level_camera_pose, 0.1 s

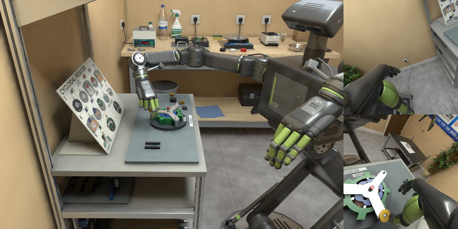R -86 527 1042, -1 100 1, 44 1 -90, 64, tips 20 5 124, 24 85 126, 6 84 126, -10 40 66, -21 39 60. L 277 357 506, 0 100 1, 94 -1 34, 96, tips 15 12 123, 21 -106 124, 4 -106 125, -13 -107 122, -28 -104 102. Base. Camera 618, 0 46 89, 100 -1 0
R478632510499600501544501410064t500500500i500500500m500500500r500500500l500500500 L569589377500600501594499534096t500500500i500500500m500500500r500500500l500500500 B500500500

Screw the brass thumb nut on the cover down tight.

R479633514501600501543501410056t512508499i500501500m500501500l500500499
